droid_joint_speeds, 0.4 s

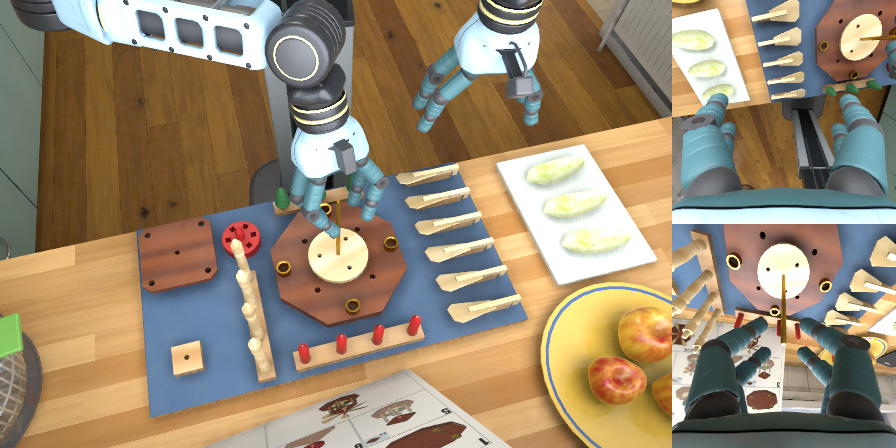R joints 98 15 -93 85 -97 75 137, 543 30 184, 31 14 -94, -42 91 0, 32, tips 18 -24 131, 19 24 131, -19 24 131, -19 -23 131. L joints 103 51 -85 105 -77 103 -34, 451 201 258, 0 0 -100, 0 -100 0, 112, tips 19 66 131, 19 -66 131, -19 -66 131, -19 66 131. Torso joints 780. Base. Camera 886 -4 738, -51 4 -86, 8 100 0

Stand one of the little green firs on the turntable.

[0.13, 0.07, 0.11, 0.09, 0.11, 0.15, 0.01, 0.71, 0.000, 0.000, 0.000, 0.000, 0.000, 0.000, 0.000, 0.000, 0.000, 0.000, 0.000, 0.000, 0.00, 0.00, 0.00, 0.00, 0.00, 0.00, 0.00, 0.00, 0.000, 0.000, 0.000, 0.000, 0.000, 0.000, 0.000, 0.000, 0.000, 0.000, 0.000, 0.000, 0.000, 0.000, 0.000, 0.000]
